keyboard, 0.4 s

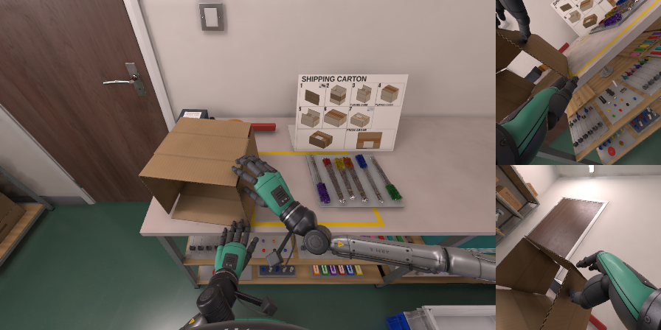R -9 429 339, -57 50 65, -34 -87 37, 58, tips 15 26 124, 22 93 128, 4 105 127, -14 106 123, -28 103 103. L -24 634 212, 3 97 24, -15 24 -96, 30, tips 55 -104 74, 28 -143 95, 4 -155 99, -18 -146 97, -39 -121 88. Base. Head 0 45. Camera 1418, 0 73 69, 100 0 0

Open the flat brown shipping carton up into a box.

R> a26 f8 w4 x2 L> a1 x16 middle 0 3 2 ring 0 0 -2 little -1 -3 -3
